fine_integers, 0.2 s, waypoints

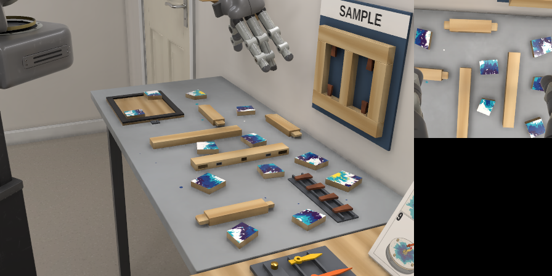R 536 -313 1059, 27 -19 -94, -63 -78 -2, 152, tips 0 -93 176, 30 123 158, 0 90 178, -30 123 158. Base. Camera -577 -792 1355, 80 44 -40, 48 -88 0
53637,-31287,105902,28362,-10057,4918,15230,0,-9262,17593,3034,12327,15835,0,9024,17818,-3034,12327,15835,0,0,0

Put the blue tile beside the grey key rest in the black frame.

52783,-34225,107141,28353,-9619,4839,15230,0,-9233,17606,3034,12446,15736,0,9011,17824,-3034,12446,15736,5,0,1
